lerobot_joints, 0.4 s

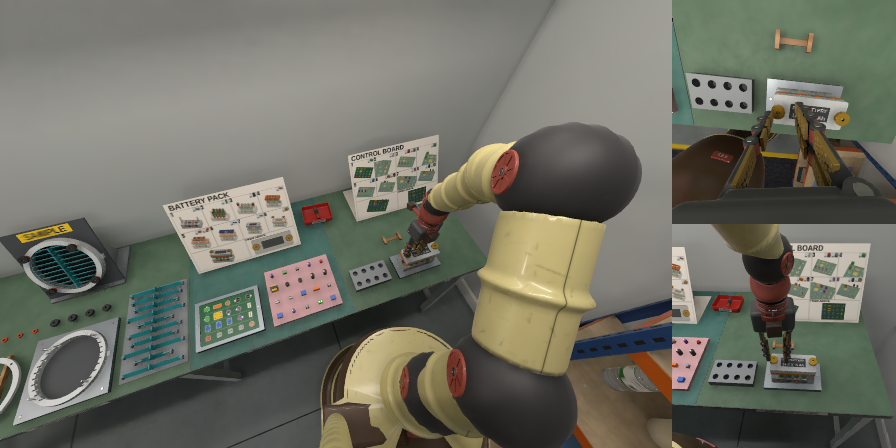R joints 15 2 39 108 1 31 140, 451 -112 138, 0 0 -100, 41 -91 -1, 36. Torso joints 252. Base. Camera 47 187 932, 56 -3 -83, -5 -100 0
{"j1.pos": 15.2, "j2.pos": 1.7, "j3.pos": 39.2, "j4.pos": 108.0, "j5.pos": 0.6, "j6.pos": 31.2, "j7.pos": 139.9, "grip.pos": 27, "t1.pos": 252.5, "forward.pos": 0.0, "left.pos": 0.0, "turn_left.pos": 0.0}

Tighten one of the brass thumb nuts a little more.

{"j1.pos": 18.7, "j2.pos": 3.4, "j3.pos": 38.4, "j4.pos": 105.6, "j5.pos": 0.5, "j6.pos": 32.8, "j7.pos": 118.8, "grip.pos": 27, "t1.pos": 252.4, "forward.pos": 0.2, "left.pos": 0.1, "turn_left.pos": 0.0}
